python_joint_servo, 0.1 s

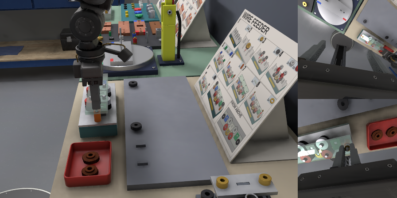R joints 90 60 -119 131 -67 -18 -6, 347 -365 101, 0 0 -100, -28 -96 0, 14. L joints 142 -4 -119 95 -51 49 -167, 457 -10 447, 0 0 -100, 0 -100 0, 110. Torso joints 856. Camera 196 -1110 504, 33 82 -47, 93 -38 -2
right.servo_j([1.578, 1.039, -2.077, 2.281, -1.173, -0.314, -0.111])
right.gripper.move(0.014)
left.servo_j([2.482, -0.067, -2.078, 1.659, -0.891, 0.856, -2.920])
left.gripper.move(0.110)
torso.move(0.856)

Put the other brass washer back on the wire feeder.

right.servo_j([1.569, 1.037, -2.078, 2.276, -1.167, -0.320, -0.116])
right.gripper.move(0.012)
